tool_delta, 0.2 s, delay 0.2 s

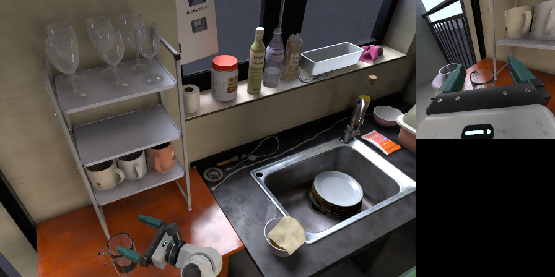R -218 747 473, -91 3 41, 41 -6 91, 94. Camera 948, -1 64 76, 100 1 0

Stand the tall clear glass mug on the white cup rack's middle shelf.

R482486501506476506500
